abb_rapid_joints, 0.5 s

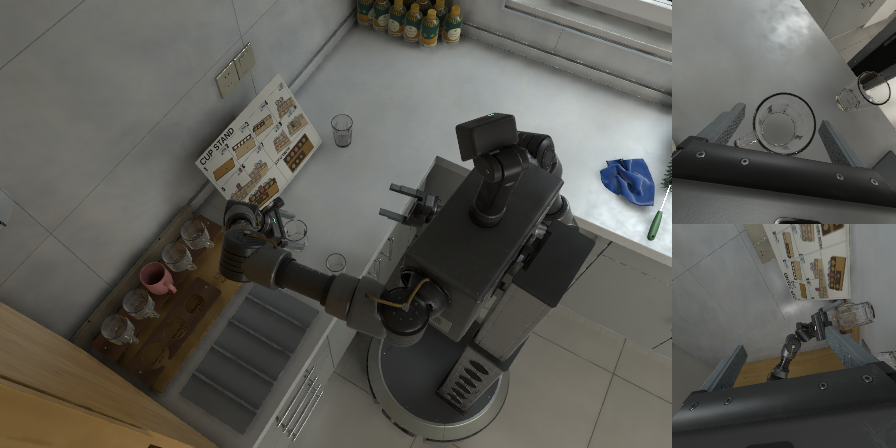R joints -27 19 -45 137 22 0 -93, 342 -84 195, 90 39 20, 12 21 -97, 110. L joints 92 18 -133 70 -27 51 -144, 546 118 76, -37 -54 -76, -83 56 1, 103. Torso joints 762. Base. Camera -80 587 1468, 34 -35 -87, -78 -63 -5
T_ROB_R: MoveAbsJ [-26.8,19.1,-44.5,136.6,22.2,0.4,-93.1], vmax, fine, tool0;
T_ROB_R: g_MoveTo 110.0;
T_ROB_L: MoveAbsJ [91.9,18.3,-132.6,70.4,-27.0,51.2,-143.8], vmax, fine, tool0;
T_ROB_L: g_MoveTo 102.7;
Set_torso [761.9];
Set_base [0.0,0.0,0.0];

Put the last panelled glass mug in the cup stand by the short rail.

T_ROB_L: MoveAbsJ [91.6,18.2,-132.5,70.6,-26.9,50.7,-143.6], vmax, fine, tool0;
T_ROB_L: g_MoveTo 62.7;
